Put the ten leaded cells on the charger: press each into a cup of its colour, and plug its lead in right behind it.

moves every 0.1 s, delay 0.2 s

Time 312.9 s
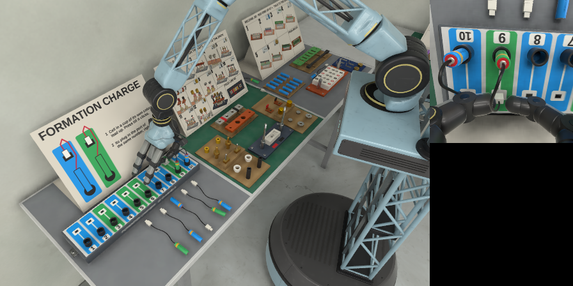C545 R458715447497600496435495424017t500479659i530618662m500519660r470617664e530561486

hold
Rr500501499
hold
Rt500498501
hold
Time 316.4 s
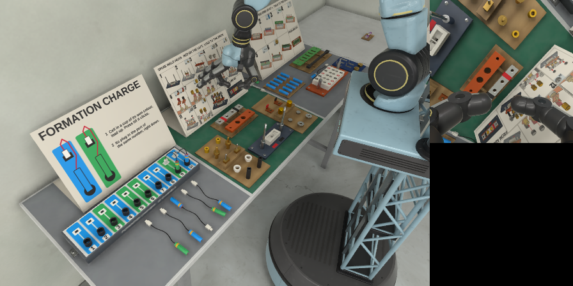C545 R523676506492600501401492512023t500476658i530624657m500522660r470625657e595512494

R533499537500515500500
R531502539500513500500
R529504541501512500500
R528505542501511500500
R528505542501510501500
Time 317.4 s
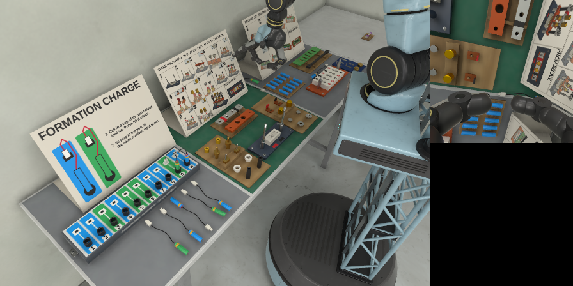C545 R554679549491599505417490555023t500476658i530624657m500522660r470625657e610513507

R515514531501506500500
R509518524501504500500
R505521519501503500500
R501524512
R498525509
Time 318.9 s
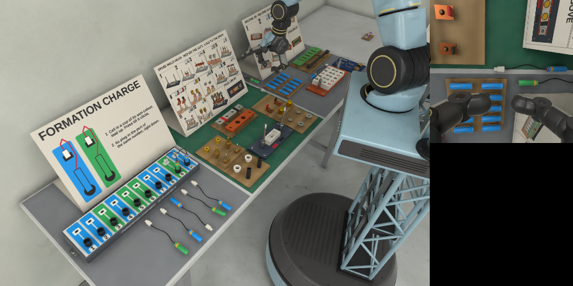C545 R562699570491599507424488564023t500476658i530624657m500522660r470625657e603527527

R495531500499500499500
R496531501499500499500
R496529501
R496526500500500499500
R498523500
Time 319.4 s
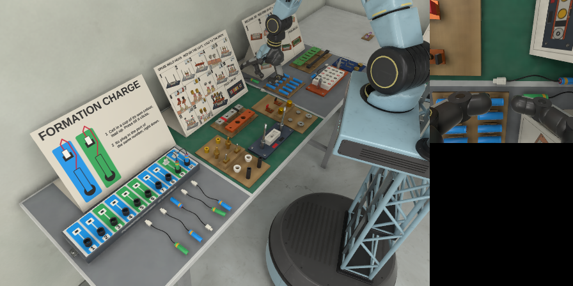C545 R559714571493600505424491565023t500476658i530624657m500522660r470625657e594538536

R499519499
R500514500
R501509500
R501504500
hold
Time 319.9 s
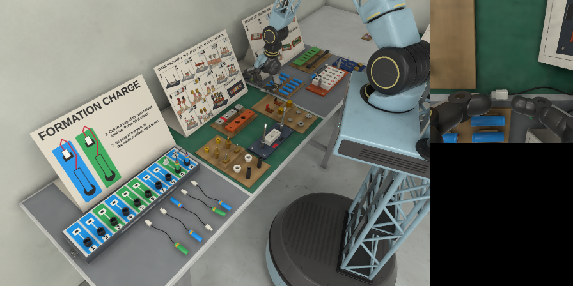C545 R559724571493600505424492565023t500476658i530624657m500522660r470625657e588545540

hold
hold
R500502501
R500504501
R500504501
R500503501
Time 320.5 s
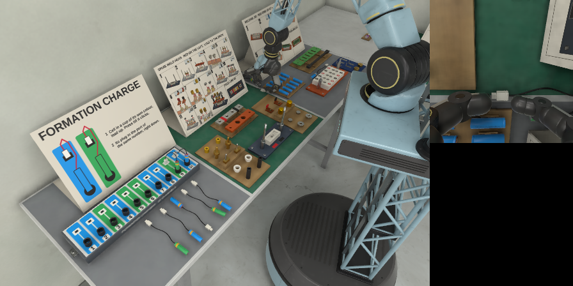C545 R559725571493600506424491565023t500476658i530624657m500522660r470625657e588546541

R501503500
R501503500
hold
hold
hold
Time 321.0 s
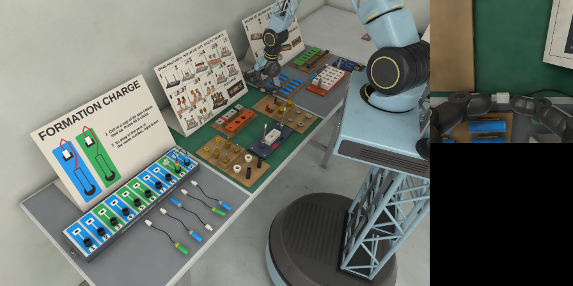C545 R559726571493600506424491565023t500476658i530624657m500522660r470625657e587547541

Rt500503500m500496500
Rt500505500m500495500
Rm500495500
Rt500504500m500495500
Rt500503500m500495500
Rt500503500m500495500
Rt500504500m500495500
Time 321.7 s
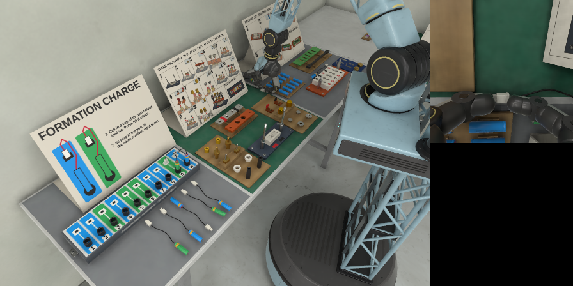C545 R559726571493600506424491565011t500481658i530624657m500515660r470625657e587547541

Rt500504500m500495500
Rt500504500m500495500
Rt500504500m500496500
Rt500505500
hold
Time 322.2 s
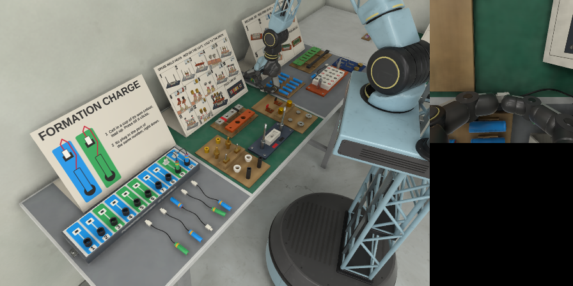C545 R559726571493600506424491565000t500485658i530624657m500509660r470625657e587547541

Rt500502500
Rt500501498i500499501m500496498r500498501
Rt500503497i500496504m500493496r500493506
Ri500493506r500493506
Ri500492506r500492506
Ri500492506r500492506
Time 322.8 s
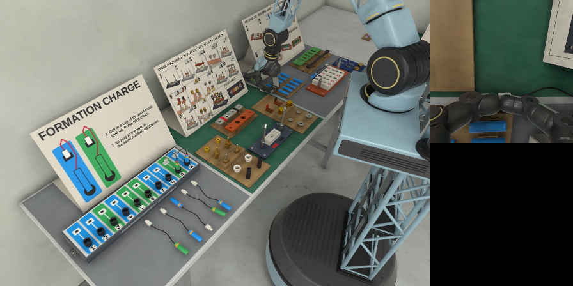C545 R559726571493600506424491565000t500488658i530622659m500507660r470621660e587547541

Ri500492506r500492506
R500498499i500492505r500492505
R501495499i500492505r500492505
R502492499i500492505r500492505
R502492499i500492505r500492505
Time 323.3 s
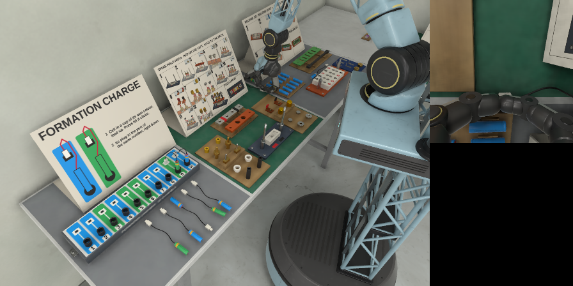C545 R559726571493600506424491565000t500488657i530610668m500507660r470608669e588546541

R502492498i500492504r500492504
R502493498i500492504
R501494499i500493504
Rr500497501
Rr500497501
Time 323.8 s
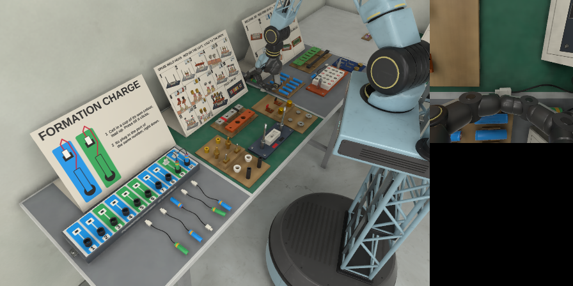C545 R560722570493600506424491565000t500488657i530598674m500507660r470598675e590543539

hold
hold
R500501500499500499500t500502499i500503498m500496498r500503499
R499501501t500496499i500514492m500504499r500513493
R499502501t500490501i500517491m500512500r500524486
R499502501t500489502i500522486m500515501r500521487
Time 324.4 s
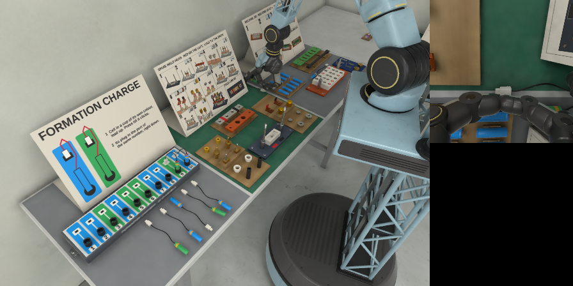C545 R560722570494600505424493565000t500488658i530596676m500507660r470596675e590543539

R499503500t500491501i500517488r500516489
R499503500t500495500i500512490r500510492
R499503500i500507494m500502500r500506495
R500503501
R499502501
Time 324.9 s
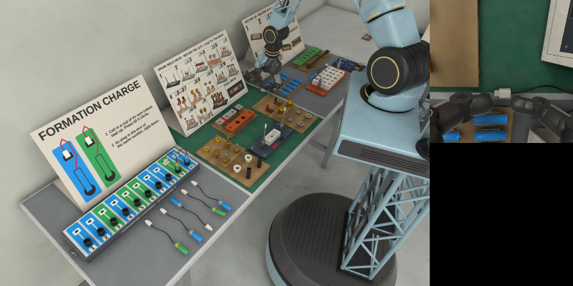C545 R560723570494600505424493565022t500477658i530622659m500522661r470623658e589544540

R499502500
R499502500
hold
R500501500
hold
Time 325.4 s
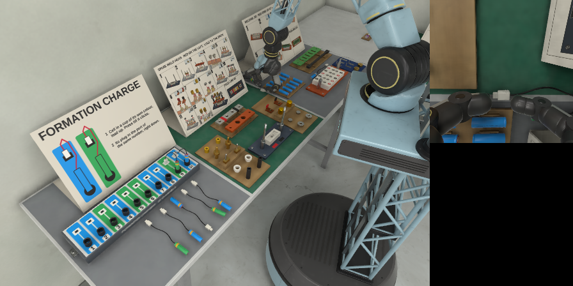C545 R559724571494600505424493565022t500476658i530625657m500522660r470624657e588545541

R500500500
hold
R500500500
R500502500
R500505500
R500506500
R500505499
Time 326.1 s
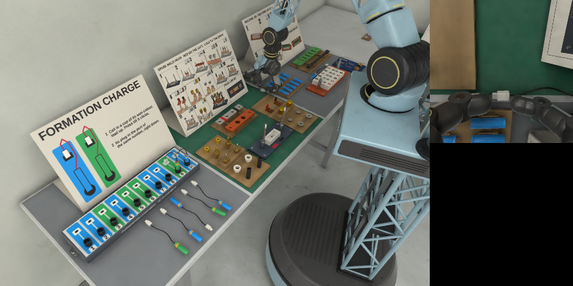C545 R559725571494600505424493565022t500476658i530625657m500522660r470624657e588546541

R500504499
R500504499
hold
hold
hold
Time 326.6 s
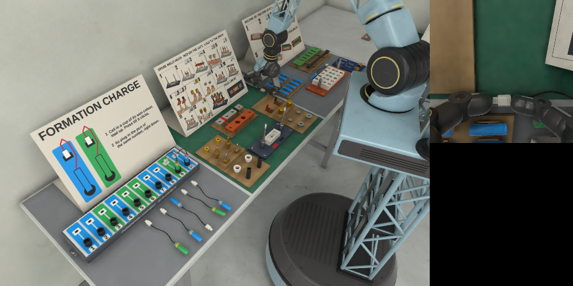C545 R559727571494600505424493565022t500476658i530625657m500522660r470624657e587548542

hold
Rt500502500m500498500
Rt500506500m500495500
hold
Rt500499500m500499500
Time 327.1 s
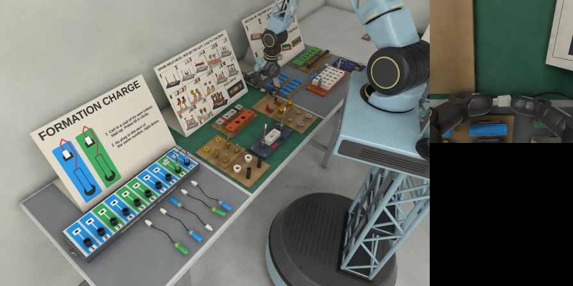C545 R559727571494600505424493565021t500477658i530625657m500521660r470624657e587548542

Rt500501499i500498502m500496498r500499500
Rt500502498i500494505m500494497r500495504
R500501500i500493506r500493506
Rt500503499i500493506r500492506
Ri500492506r500492506
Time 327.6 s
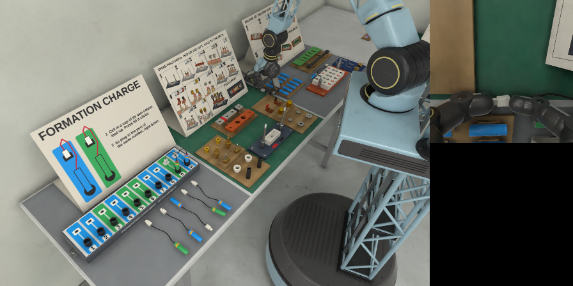C545 R559727571494600505424493565017t500478657i530621660m500519660r470621659e587548542

Ri500492506r500492506
Rr500492505
R500500500i500494504r500492505
R500497499i500495503r500493505
R501494499m500496499r500493504
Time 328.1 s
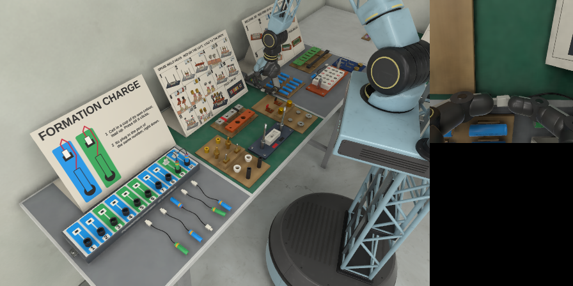C545 R559727571494600505424492565017t500478658i530611668m500518659r470610668e587548542

R502492499t500502499m500497499r500497502
R502491499r500501499
R501491499i500501499r500505497
R501492498i500502498r500505497
R501495499
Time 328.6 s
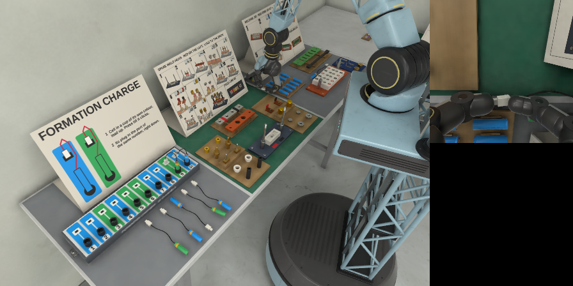C545 R560724570494600505424492565016t500479657i530607671m500519660r470605671e589544540

R501498500
Ri500502499r500502499
hold
hold
R503499498r500501499
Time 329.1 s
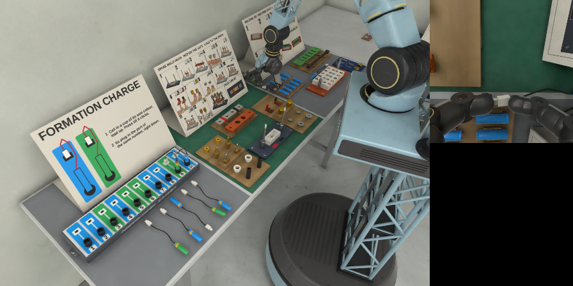C545 R560722570494600505424493565016t500479657i530610668m500519660r470610668e589543539

R507498496501500501500
R512497493503500503500
R516496491504500504500
R517497489504500505500
R517499489503500505500
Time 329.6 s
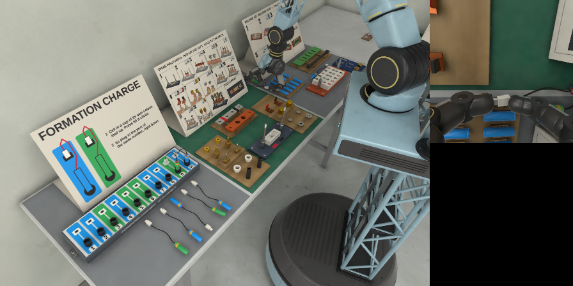C545 R565721567491599508424488564016t500479657i530610668m500519660r470611668e592541538

R516501489503500504500
R515502489503500504500
R514502488503500503500
R515502488503500503500e500500500
R513503489502500503500e499502501
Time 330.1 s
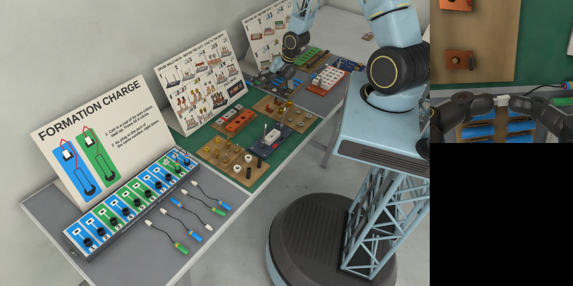C545 R573721561483598514426478563016t500479657i530610668m500519660r470611667e596539538

R511504490501500502500e499503503
R509505493e499504504
R508505495e499504504
R506504496e499504503
R504503497e499502502
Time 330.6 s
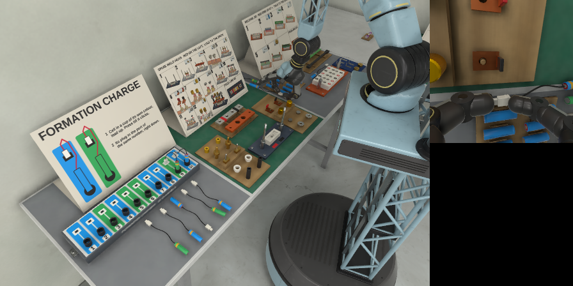C545 R579723557480597517426474563016t500479657i530610668m500519660r470611667e596541540

Re500501501
hold
hold
R502500498
R503501497
hold
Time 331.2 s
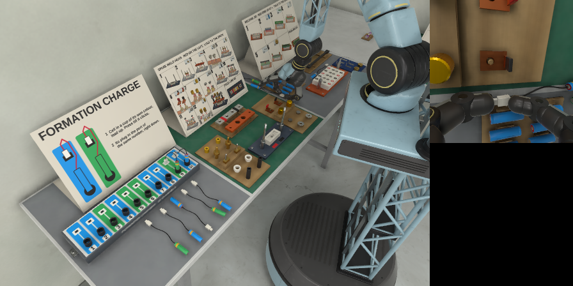C545 R580724556480597516426474563016t500479657i530610668m500519660r470611667e596542541

R501501500
hold
hold
Rt500501500m500498499r500499500
Rm500499500r500499500
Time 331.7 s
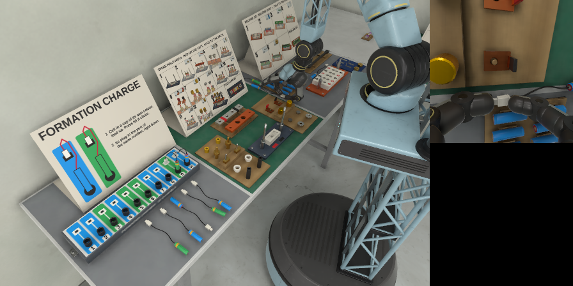C545 R581725556480597516426474563016t500479657i530610668m500519660r470611668e596542541

Rt500499500m500501500r500501500
Rr500501500
Rt500498500m500501500
Rm500502500
Ri500507495r500506495
Ri500511492r500510492
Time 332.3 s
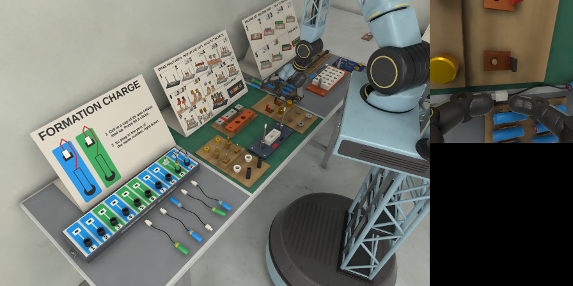C545 R581725556480597516426474563019t500477657i530610668m500520660r470611668e596542541

Ri500512491r500511492
Ri500508493r500508494
Ri500505496r500505496
hold
hold
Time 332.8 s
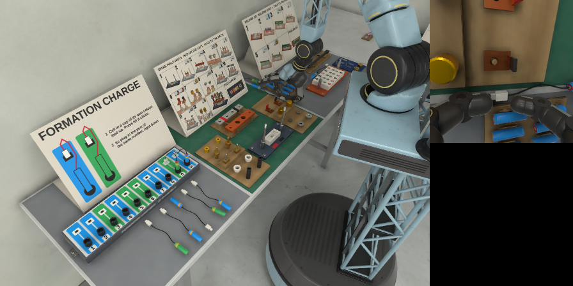C545 R581725556480597516426474563021t500477657i530623658m500521660r470624658e596542541

R499496500
R499491500500499499500r500501499
R498485501499498498500
R496481502498496497500
R495481503498494497500
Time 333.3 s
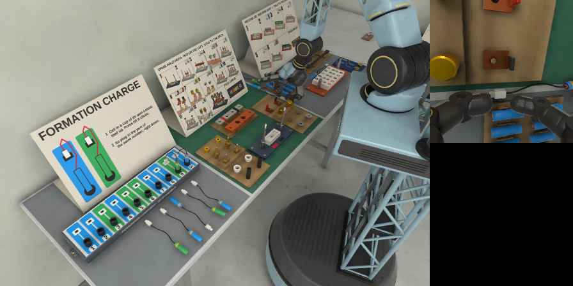C545 R580721556482597516425476562021t500477657i530624657m500521660r470623658e597538538

R495483504498491497500r500502498
R494487505498488497500
R493490506498485497500
R493492506499483498500
R493493506499483498500
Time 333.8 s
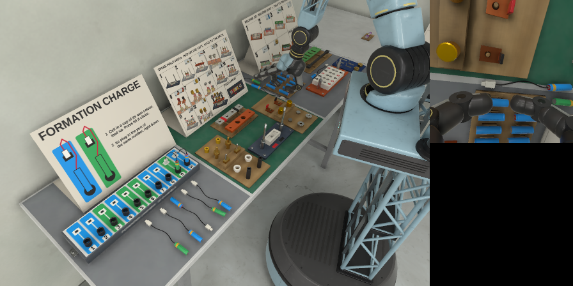C545 R577713558485598509413482547021t500477657i530624657m500521660r470623659e605532534

R493493507499483497500
R492493507499482497500
R492492506499482498500
R492492506499483498500
R491494507499483497500
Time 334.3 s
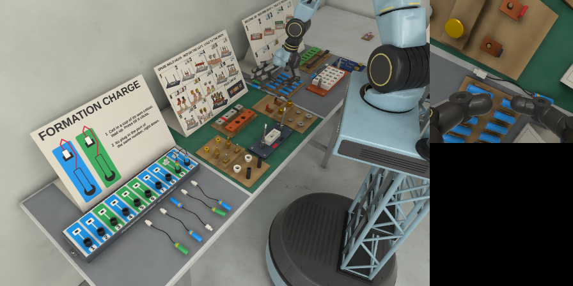C545 R573709561488599503402488516021t500477657i530624657m500521660r470623659e615532537

R491496507499482497500
R491499506499482498500
R491501506500483498500
R489504507501483498500
R489505508501482499500
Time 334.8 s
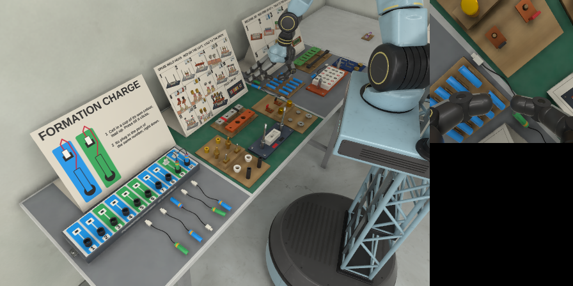C545 R569707564493600499402492483021t500477657i530624657m500521660r470623659e621535542

R490506507501482499500
R491505507501482499500
R490506506501483498500
R490505507501483498500
R490507507501482498500
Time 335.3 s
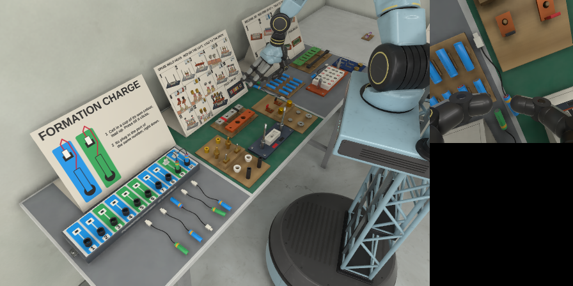C545 R563710568496600499413496452021t500477657i530624657m500521660r470623659e620541547

R490507507501482499500
R489507506501483499500e499513511
R490507507501484499500
R492508506501487499500
R493510505501490499500
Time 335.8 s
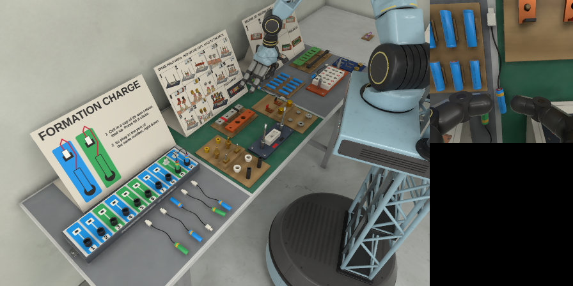C545 R558714572499600499433499426021t500477657i530624657m500521660r470623659e619548553

R495512504501494499500
R496513503501497500500
R497511502
R499508501
R500504501500500500500
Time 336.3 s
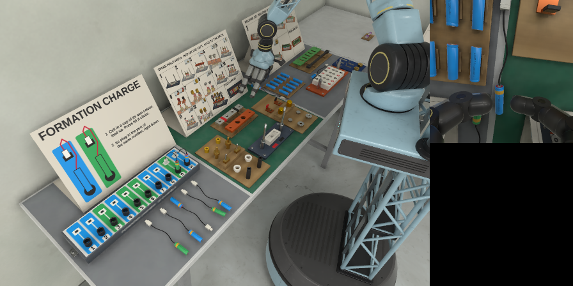C545 R555720574500600500441500419021t500477657i530624657m500521660r470623659e615554556

hold
hold
R500504499500497500500
R501509499500495500500
R501512500500495500500
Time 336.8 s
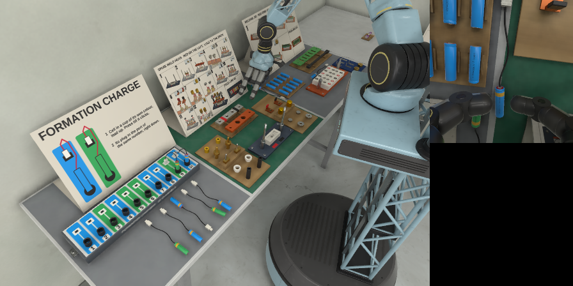C545 R555722574500600500443500418021t500477657i530624657m500521660r470623659e615555557

R500510500500495500500
R499509500
R499507500
R499503500500499500500
hold
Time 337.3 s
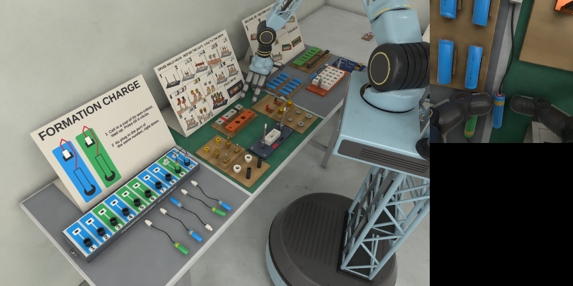C545 R555727574500600500448500415021t500477657i530624657m500521660r470623659e613559559

R501500501
hold
Rt500501501m500498500r500502498
Rt500504501m500495500
Rm500495500
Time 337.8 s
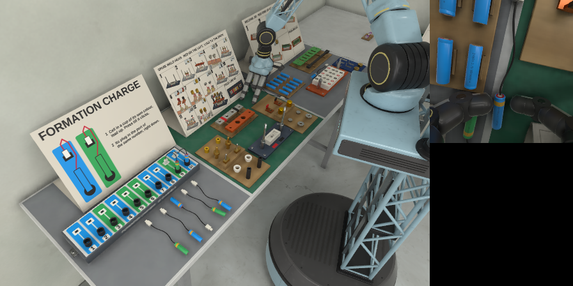C545 R555727575500600500449500414020t500477657i530624657m500521660r470623659e613559560

Rt500504500m500495499
Rt500504500m500495500
Rm500495500
Rt500504500m500495500
Rt500500499m500499499
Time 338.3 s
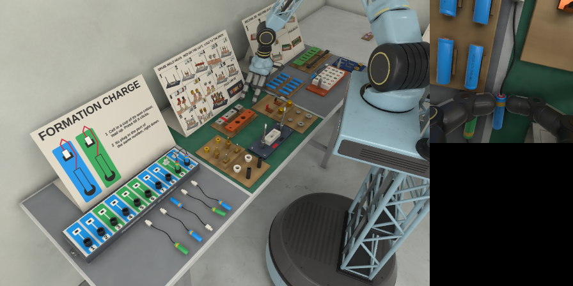C545 R555727575500600500449500414008t500482658i530624657m500514660r470622660e613559560

Rt500501498i500498501m500497497r500501499
Rt500501498i500494505m500496497r500496503
Rt500503498i500492506m500495497r500494505
Rt500503499i500492506m500495499r500494505
Ri500492506r500496503
Ri500492506
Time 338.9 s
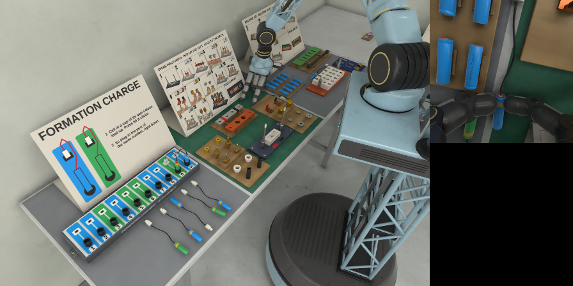C545 R555727575500600500449500414007t500482657i530619662m500513659r470616665e613559560

Rt500503499i500492505m500495498r500497502
Ri500492505r500497502
R500497500t500504498i500492505r500496503
R501494500i500492505r500495503
R500491500i500492505
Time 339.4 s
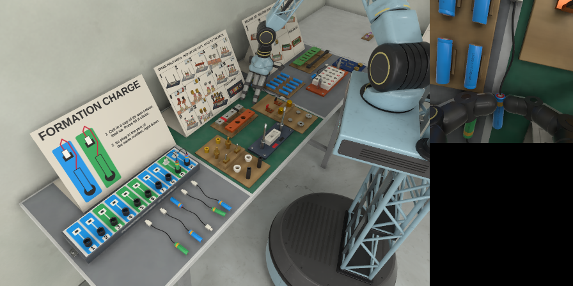C545 R555727575500600499448499414006t500483658i530613666m500512660r470613667e614559560

R499490500i500493504r500499501
R499489500i500494504r500497502
R500490500e506495497
Rr500499500e505497499
R501498500r500499500
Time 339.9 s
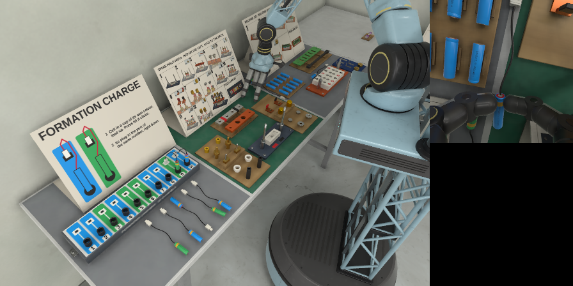C545 R555722575500600500449500414006t500483658i530602673m500512660r470608670e616555558

hold
Ri500499500r500496502
R500499499
R503492498r500495502
R506483496499500500500
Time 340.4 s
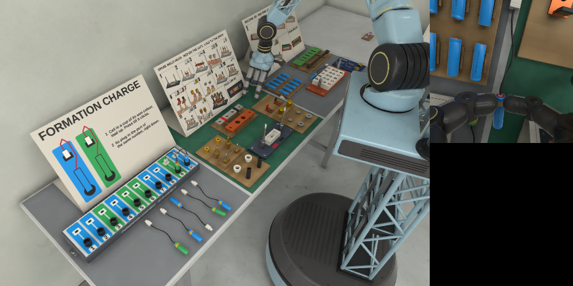C545 R555721575500600500449500414006t500483658i530600674m500512660r470604672e616555558

R512469493498499500500
R516459491496498500500e536477487
R515453489494495500500e542479487
R512453490493492499500e541484489
R507460489491488499500e533492494
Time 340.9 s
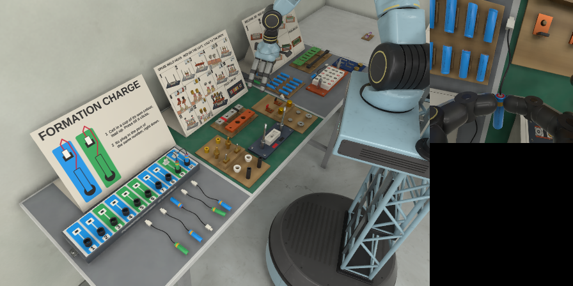C545 R561704571500600495452496412006t500483658i530600674m500512660r470600673e630545551

R502468489491485499500e525499499
R499475489491483499500
R498479489492483498500
R496482489493483498500
R495484487493483497500
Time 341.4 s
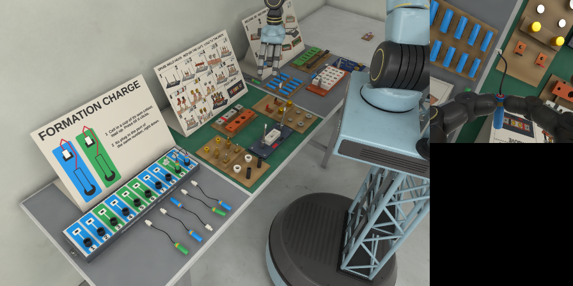C545 R563687565505598482477484404006t500483658i530600674m500512660r470600673e642543549

R494487487493483496500
R494488487494483496500
R492489486495482496500
R491490485496482495500
R489492484496483495500
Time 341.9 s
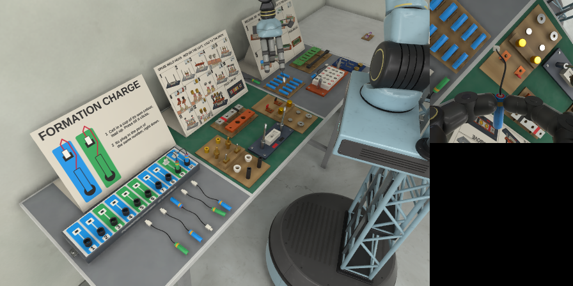C545 R560679557518595476508474404006t500483658i530600674m500512660r470600673e638545552

R489492484496483495500e480507505
R489492482497483495500e479506504
R487492481498483495500
R486493480498482494500
R486493479498482494500
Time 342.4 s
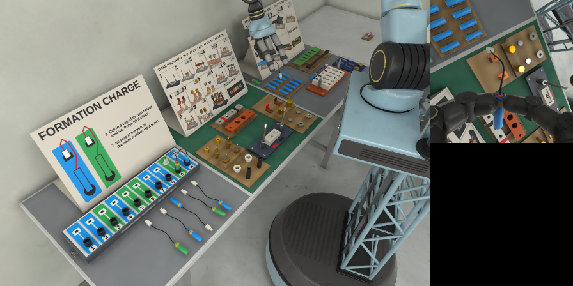C545 R554675549534592479535467412006t500483658i530600674m500512660r470600673e627547553

R485494479499483494500
R485494478500483495500
R484494477501482495500
R484495476502482495500e467502492
R483496474503483495500e466502491
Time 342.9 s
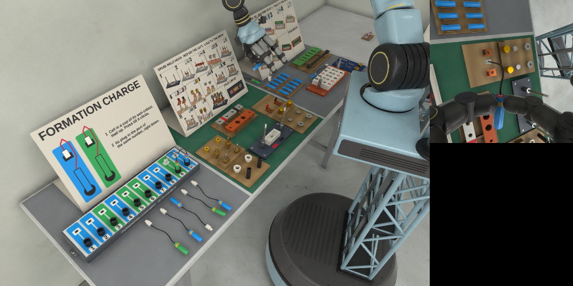C545 R547672537548587491558461429006t500483658i530600674m500512660r470600673e610548551

R483496474503482495500e465501489
R483497473504482496500e464500486
R482500473505483497500e464501484
R482500473506483497500e463500482
R482499472507483497500e463500480
